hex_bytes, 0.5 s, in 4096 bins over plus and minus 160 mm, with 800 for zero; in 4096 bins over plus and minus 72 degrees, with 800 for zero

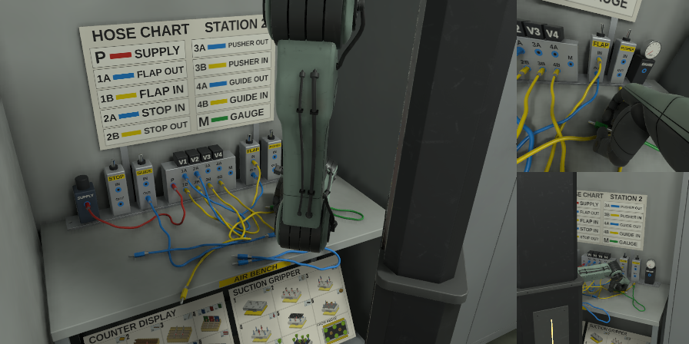R 54 728 1168, -41 91 1, 1 0 100, 5, tips 22 39 129, 24 74 130, 8 52 89, -14 48 79. Base. Camera 733, 0 46 89, 100 0 0

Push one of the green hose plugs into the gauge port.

7E77FE8437FD8177FEF8280381C7FB8047CC8028008008008007FD7F2800800800
